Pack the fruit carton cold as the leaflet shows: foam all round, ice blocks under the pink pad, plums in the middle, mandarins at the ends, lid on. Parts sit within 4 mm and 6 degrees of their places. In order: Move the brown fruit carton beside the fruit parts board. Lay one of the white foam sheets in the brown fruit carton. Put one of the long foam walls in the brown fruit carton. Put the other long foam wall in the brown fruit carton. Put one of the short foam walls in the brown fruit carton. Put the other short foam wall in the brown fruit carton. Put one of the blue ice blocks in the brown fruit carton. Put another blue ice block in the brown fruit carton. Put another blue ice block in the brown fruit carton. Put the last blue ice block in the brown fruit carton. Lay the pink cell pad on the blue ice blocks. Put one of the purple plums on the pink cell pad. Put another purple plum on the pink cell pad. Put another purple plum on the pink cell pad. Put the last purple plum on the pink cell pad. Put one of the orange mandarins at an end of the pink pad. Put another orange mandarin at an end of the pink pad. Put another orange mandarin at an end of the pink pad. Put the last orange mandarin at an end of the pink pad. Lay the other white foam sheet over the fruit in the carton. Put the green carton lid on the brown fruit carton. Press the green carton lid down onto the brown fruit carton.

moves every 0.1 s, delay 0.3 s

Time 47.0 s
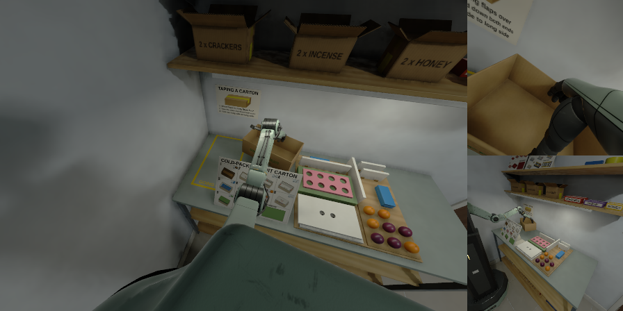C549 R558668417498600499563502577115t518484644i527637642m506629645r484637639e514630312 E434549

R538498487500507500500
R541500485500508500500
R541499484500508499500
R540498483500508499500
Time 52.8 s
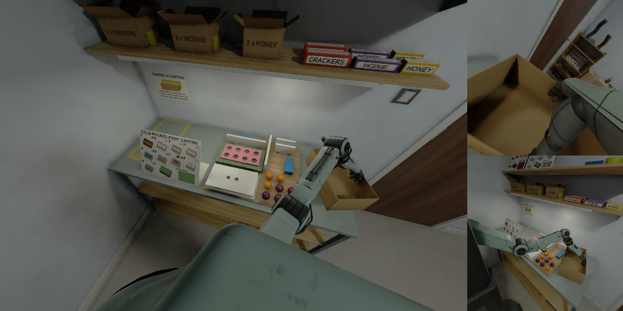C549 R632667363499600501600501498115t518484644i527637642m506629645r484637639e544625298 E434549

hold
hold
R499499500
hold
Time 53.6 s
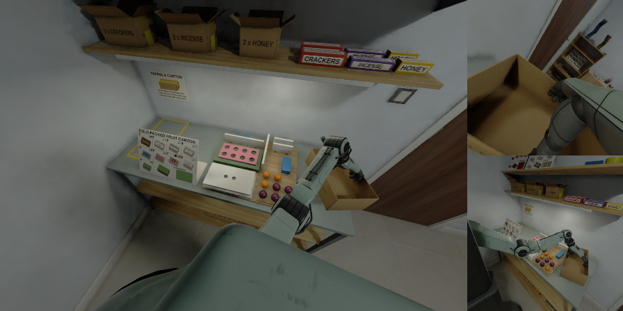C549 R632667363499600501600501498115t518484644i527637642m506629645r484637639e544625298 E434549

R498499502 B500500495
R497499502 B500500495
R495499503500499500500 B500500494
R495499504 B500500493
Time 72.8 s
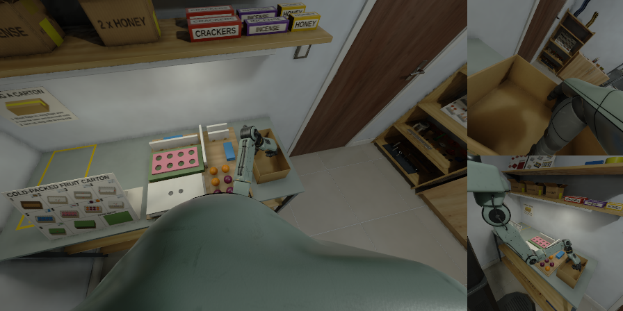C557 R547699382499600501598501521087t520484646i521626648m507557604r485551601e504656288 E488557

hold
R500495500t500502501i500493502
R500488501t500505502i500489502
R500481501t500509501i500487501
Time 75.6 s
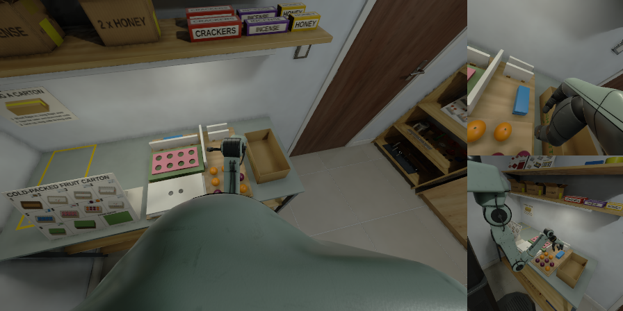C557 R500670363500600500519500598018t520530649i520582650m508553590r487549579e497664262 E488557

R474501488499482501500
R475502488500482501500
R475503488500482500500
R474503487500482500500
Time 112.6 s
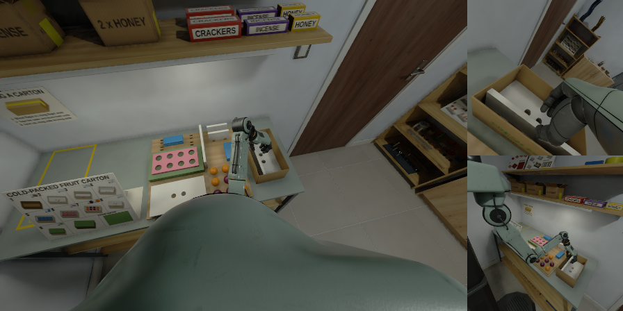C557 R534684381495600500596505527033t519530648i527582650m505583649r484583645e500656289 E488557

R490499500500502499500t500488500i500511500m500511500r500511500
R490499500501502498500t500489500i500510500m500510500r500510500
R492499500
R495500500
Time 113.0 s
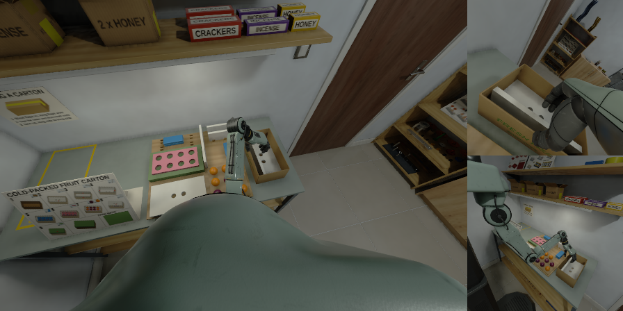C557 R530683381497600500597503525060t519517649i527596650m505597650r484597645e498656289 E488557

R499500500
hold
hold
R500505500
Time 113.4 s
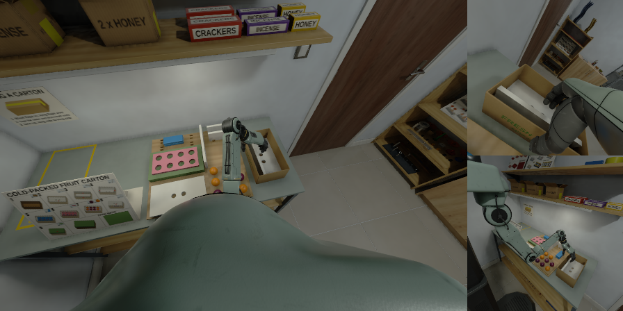C557 R527683381499600501597501523080t519506649i527606650m505606650r484606645e497656289 E488557

R500511499
R500518499
R500523500
R500525500
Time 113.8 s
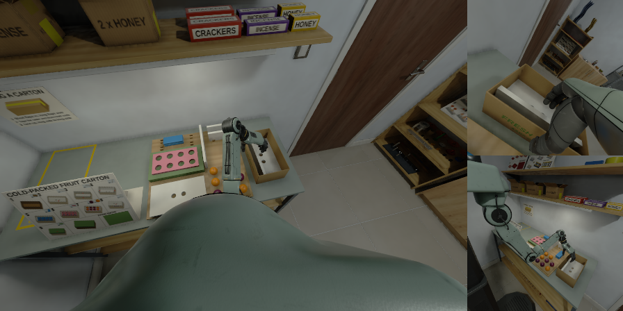C557 R527684381499600501597501524081t519506649i527606650m505606650r484607645e497656288 E488557

R501526499
R500526500
R500524501
R500518500
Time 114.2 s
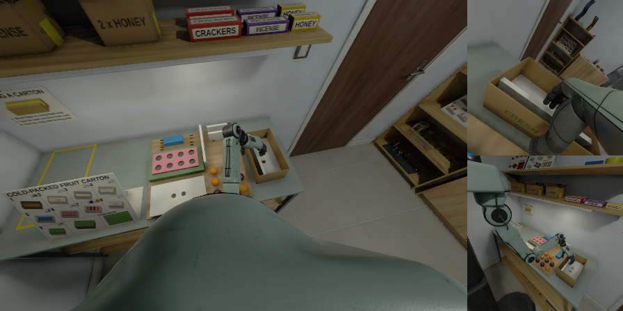C557 R527693380499600501597501524081t519506649i527606650m505606650r484607645e497657286 E488557

R500513499
R500509499
R500507500
R500504500
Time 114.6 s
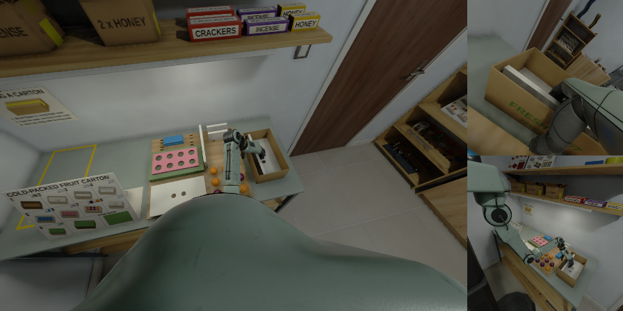C557 R527704380499600501597501524081t519506649i527606650m505606650r484607645e497658284 E488557

hold
hold
Rt500503500i500499500m500498500r500498500
Rt500507500i500495500m500495500r500495500
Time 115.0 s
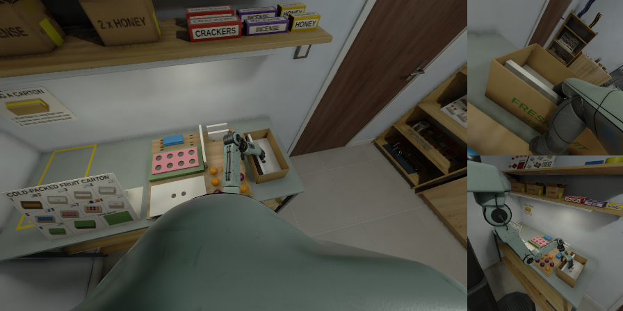C557 R527707380499600501597501524081t519506649i527606650m505606650r484607645e497658284 E488557

Rt500510500i500492500m500491500r500492500
Rt500511500i500489500m500490500r500490500
Rt500511500i500489500m500489500r500489500
Rt500510500i500489500m500489500r500489500
Rt500509500i500489500m500489500r500489500
Rt500509500i500489500m500489500r500489500
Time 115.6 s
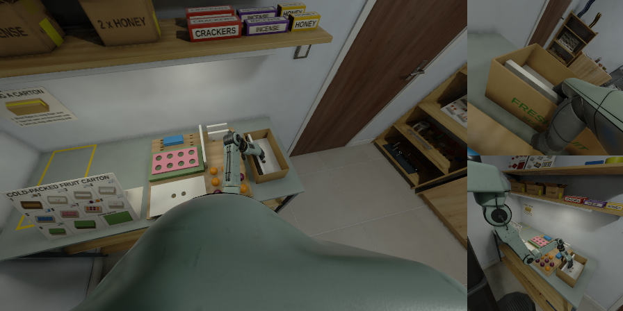C557 R527707380499600501597501524063t519515649i527598650m505598650r484599645e497658283 E488557

Rt500509500i500489500m500489500r500489500
Rt500509500i500489500m500489500r500489500
Rt500510500i500494500m500495500r500495500
Rt500505500i500494500m500495500r500495500
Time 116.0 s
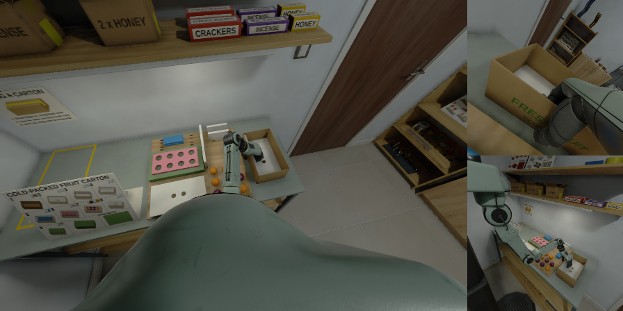C557 R527707380499600501597501524038t519527649i527584650m505584650r484585646e497658283 E488557

Rt500500499i500499499m500501500r500495500
Rt500502498i500497498m500499499
Rt501507497i500495498m500499499
Rt501512497i500493498m500495499r500497499
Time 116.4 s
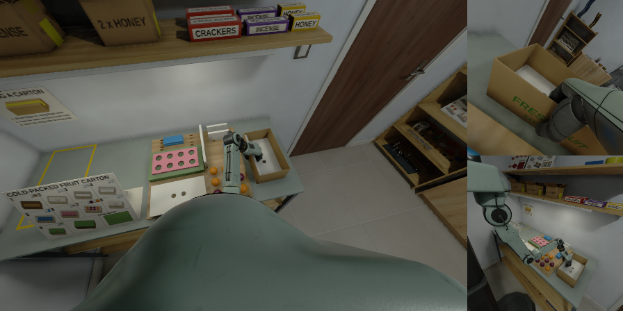C557 R527707380499600501597501524018t520537649i527574650m505575650r484575646e497658283 E488557

hold
Rt501510498i500494499r500497499
hold
hold
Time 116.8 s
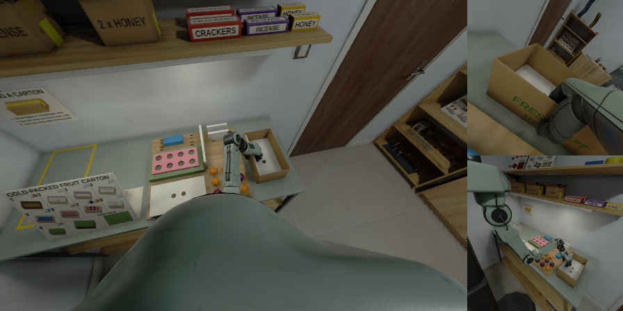C557 R527707380499600501597501524015t520537647i527572649m505573649r484572646e497658283 E488557

hold
hold
hold
hold
Ri500494498
hold
hold
hold
Rt500510497
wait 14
Rt500510498
hold
hold
hold
hold
hold
hold
hold
hold
hold
hold
hold
Rt500505499i500497499m500499500r500499500
Rt499500500i500499500m500499500r500499500
Rt500499500i500501500m500501500r500501500
hold
Rt500499500i500501500m500502500r500502500
Rt500499500i500501500m500502500
Rt500495500i500506500m500505500r500505500
Rt500492500i500511500m500509500r500511499
Rt500489500i500513500m500512500r501511499
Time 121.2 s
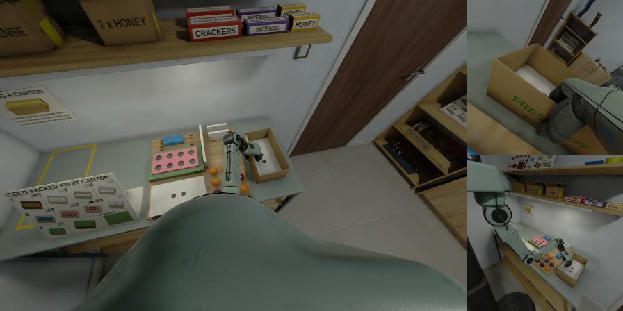C557 R527707380499600501597501524018t519536649i527573650m505574650r483573646e497658283 E488557

Rt500493500r500510500
Rt500497500
Rr500503500
hold
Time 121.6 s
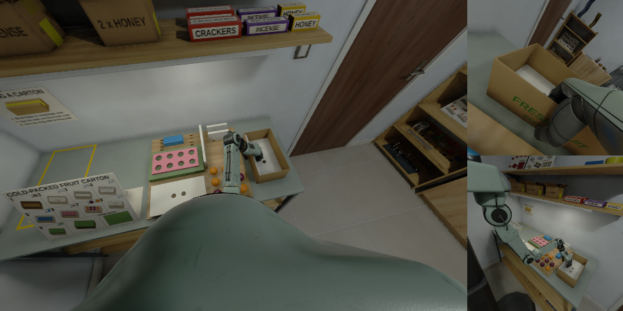C557 R527707380499600501597501524039t519526649i528585650m505584650r484584645e497658283 E488557

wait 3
R500497500
R500493500
R500486500
R500479501
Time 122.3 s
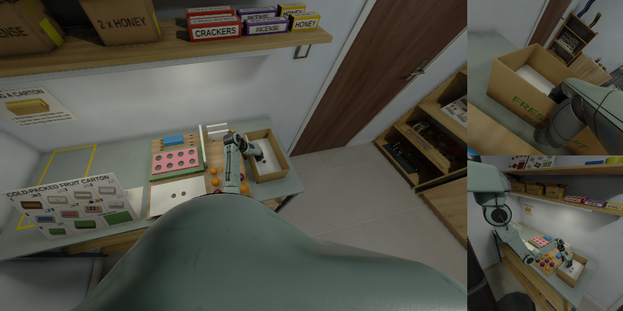C557 R527707380499600501597501524043t519525649i528587650m505587650r484588645e497658283 E488557

R499472501
R499465500
R495462501
R489462503
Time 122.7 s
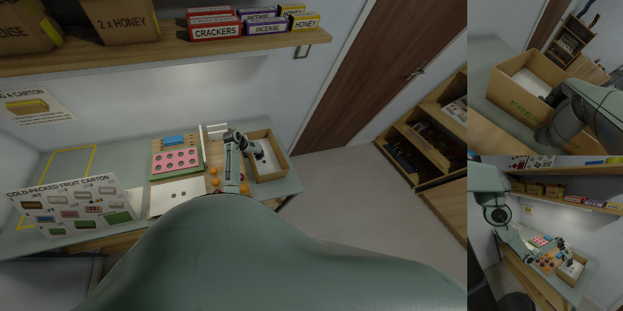C557 R527701380499600501597501524043t519525649i528587650m505587650r484588645e497658284 E488557

R478469506
R464481510499501500500
R454492513
R451497514
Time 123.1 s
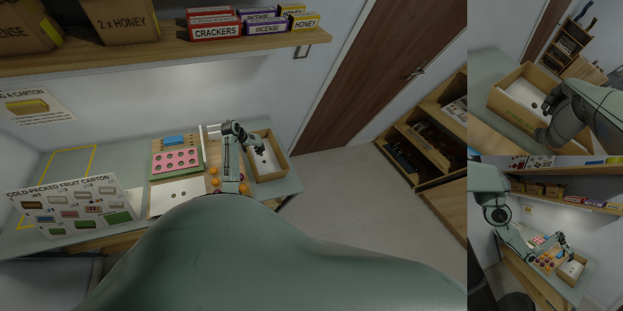C557 R524685381499600502597501524043t519525649i528587650m505587650r484588645e496656288 E488557

R451499515
R451499515
R452498515
R453498515
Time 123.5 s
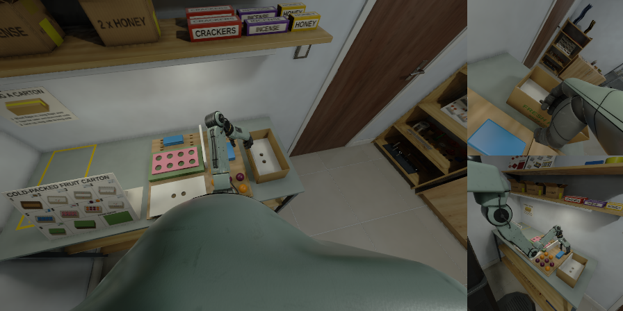C557 R506679386499600501597500522043t519525649i528587650m505587650r484588645e489652295 E488557

R453499514
R452499514500501501500
R451499514
R451499515
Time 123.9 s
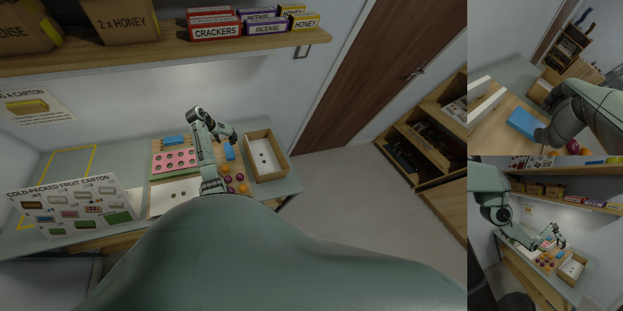C557 R485679393499600501597500522043t519525649i528587650m505587650r484588645e479646303 E488557

R455504514
R463512511
R474520507
R486523504
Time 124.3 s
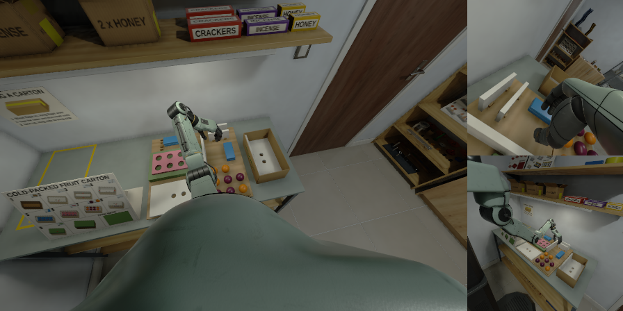C557 R463679399499600500598501521043t519525649i528587650m505587650r484588645e467636311 E488557

R496524502
R500523500
R501519500
R501514499
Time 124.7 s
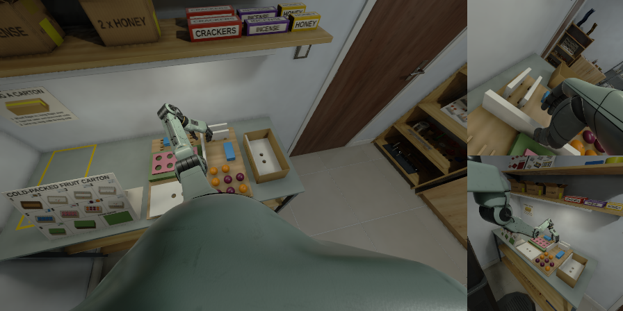C557 R451687403499600500598501521043t519525649i528587650m505587650r484588645e460627316 E488557

R500508499
R500504500
hold
hold
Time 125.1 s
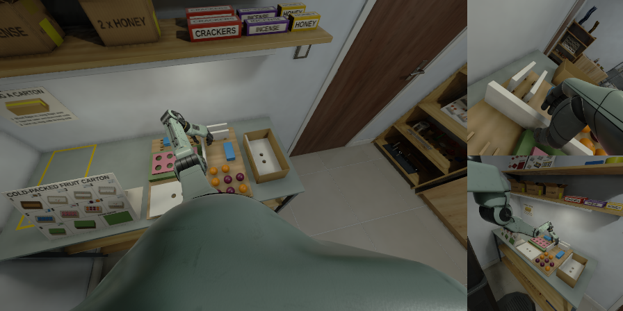C557 R451695403499600501598501522043t519525649i528587650m505587650r484588645e460627317 E488557

hold
Rt500504500i500497500m500497500r500497500
Rt500507500i500494500m500494500r500493500
Rt500510500i500491500m500491500r500490500
Rt500511500i500490500m500489500r500489500
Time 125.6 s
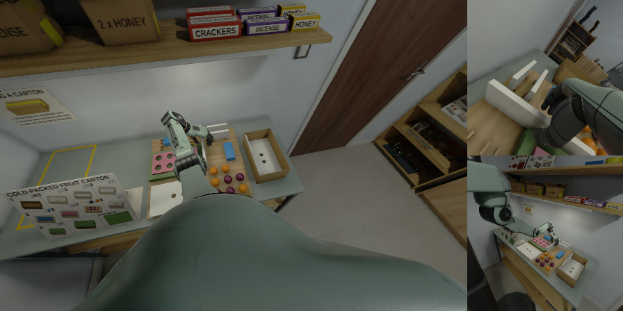C557 R451696403499600501598501522042t519525649i528587650m505587650r484588645e460627317 E488557

Rt500510500i500489500m500489500r500490500
Rt501507498i500496499m500498499r500495500
Rt500499500i499500500m501500500r500499500
Rt500498500i500501500m500498500r500499500
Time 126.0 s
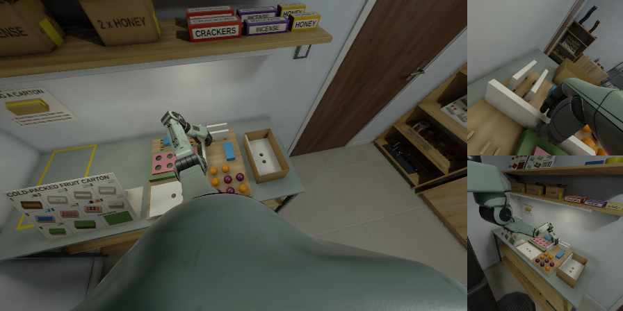C557 R451696403499600501598501522021t519537649i527577650m505576650r484576645e460627317 E488557

Rt501509498i500493499m500496500
Rt502523492i500485495m500492497r500498500
Rt500498500i500501500m500500501
Rt501508498i499495499m500496499r500496500
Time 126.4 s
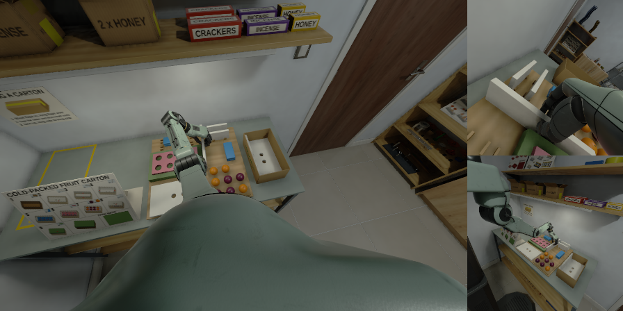C557 R451696403499600501598501522016t519539648i527574650m505573650r484573645e460627317 E488557

Rt502519493i499489496m500493497
R500497499t503526490i499486495m501492496
R500492499t502523492i500488496m501494497r500496498
R500486500t502521493m501493498r500495498
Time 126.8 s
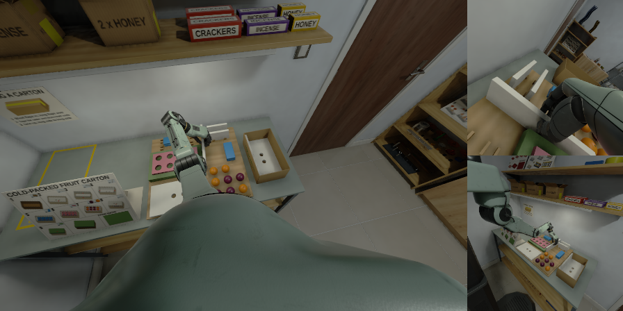C557 R451696403499600501598501522011t520541648i527572649m505571650r484570646e460627317 E488557

R500479501t501519493r501496499
R500474501t501517494i500489496m500494498r501498499
R500470500t500515495i500491497m500495498
R503468499t499512496i500493497m500496498r500498499
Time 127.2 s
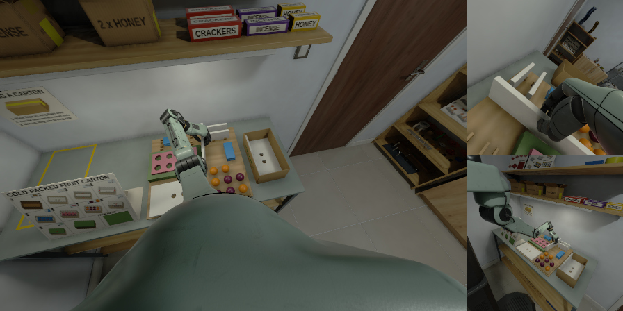C557 R451691403498600501598501522009t521543648i527572650m506570650r483569645e460628316 E488557

R508468498t499510497i499493498m500497498r500499500
R518472497500500499500t499509497i499494498
R531478495
R542486493500500499500t499510497i500493498
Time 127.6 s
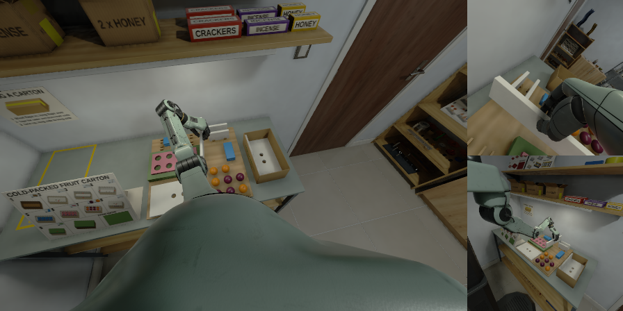C557 R452678403498600501598501522010t521542648i528572649m505570650r484569645e461628316 E488557

R547493491t499512497i500492498
R549497491500500498500t499513496
R550498491500499498500m500496499r500498499
R549498491499499498500t499512496
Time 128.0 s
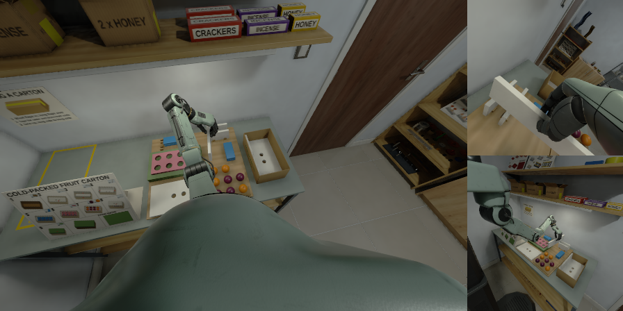C557 R466669400499600502598500522010t520542648i527572650m505570649r484569645e467634313 E488557

R550498492t499511497
R550498492500500498500t499509497i500493498m500497499r500499500
R550498492t499508498i500495498
R550498491500499498500t499507498
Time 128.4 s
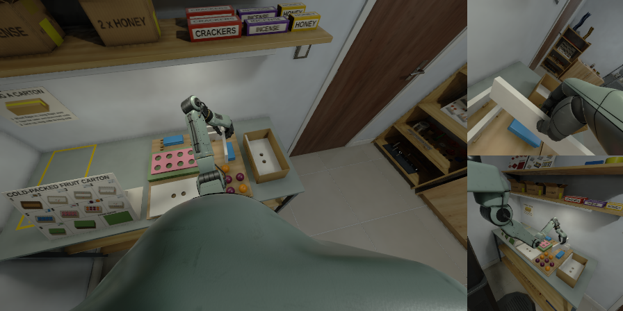C557 R488668396501600501597499523010t520542648i527572650m505570650r484568645e478642308 E488557

R549498491i500496499m500498499
R548499491501500498500t498506498
R548498492501500498500t498507498
R548499492t498506498
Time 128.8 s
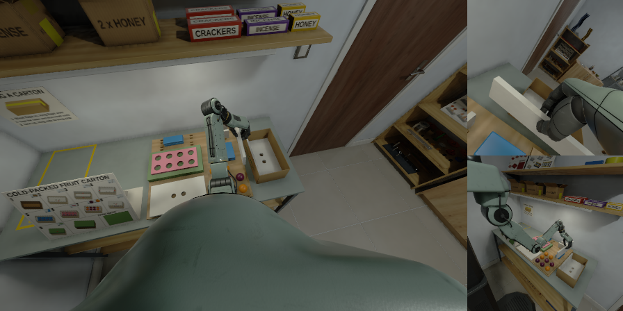C557 R511667392503600501597497524010t520541648i527571649m505570650r484569646e488647304 E488557

R548499492500499498500
R546499492
R542499493i500497499
R536501494
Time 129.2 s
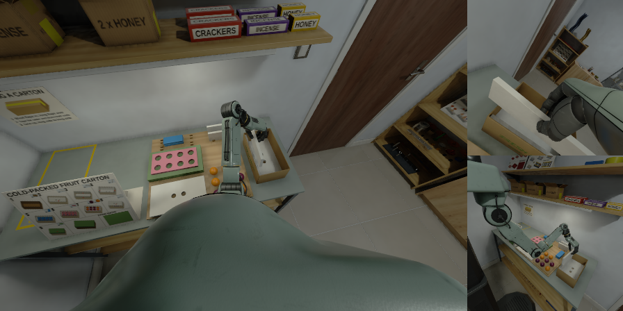C557 R532666389504600502597495525011t520541648i527571650m505570650r484569646e497650300 E488557

R529505495501500498500t499507498
R519507497
R509509498500500499500i500496498
R503507499t499508498
